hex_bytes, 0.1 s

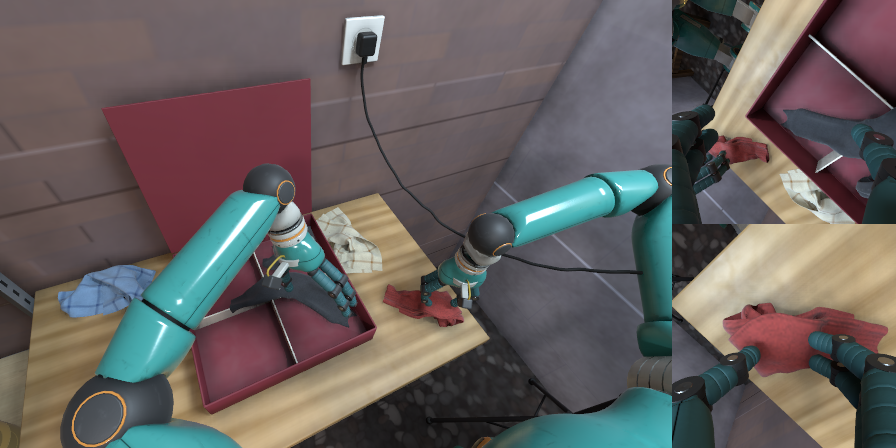R 293 645 352, -2 100 0, -99 -2 15, 42, tips 0 -30 145, 12 29 146, -12 30 146. L 9 540 294, 33 93 -19, -81 38 45, 120, tips 0 70 145, 12 -68 146, -12 -68 146. Base. Camera 1447, 6 75 65, 100 -8 0

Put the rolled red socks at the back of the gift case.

7F580B83B8488037CFAAD80080080080080C80280081A8008008008008008008000C8800800800800800800800800800800800800
